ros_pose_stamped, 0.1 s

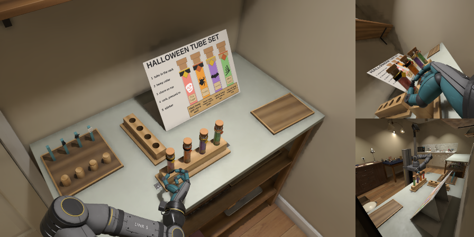R 377 -306 106, 100 -9 -1, -9 -100 0, 12, tips 14 22 91, 14 55 92, 5 37 58. Base. Camera -73 -12 960, 55 -39 -74, -58 -82 0
pose: {position: {x: 0.3770, y: -0.3058, z: 0.1061}, orientation: {x: 0.711, y: -0.032, z: 0.702, w: 0.035}}
gripper: {position: 0.0116}
thumb: {thumb_x: 0.0141, thumb_y: 0.0216, thumb_z: 0.0910}
index: {index_x: 0.0144, index_y: 0.0547, index_z: 0.0922}
middle: {middle_x: 0.0052, middle_y: 0.0369, middle_z: 0.0577}
base: {forward: 0.0000, left: 0.0000, turn_left: 0.000}

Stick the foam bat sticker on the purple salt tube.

pose: {position: {x: 0.3601, y: -0.3428, z: 0.1069}, orientation: {x: 0.710, y: -0.035, z: 0.702, w: 0.036}}
gripper: {position: 0.0088}
thumb: {thumb_x: 0.0138, thumb_y: 0.0224, thumb_z: 0.0900}
index: {index_x: 0.0145, index_y: 0.0515, index_z: 0.0909}
middle: {middle_x: 0.0052, middle_y: 0.0370, middle_z: 0.0579}
base: {forward: 0.0000, left: 0.0002, turn_left: 0.000}
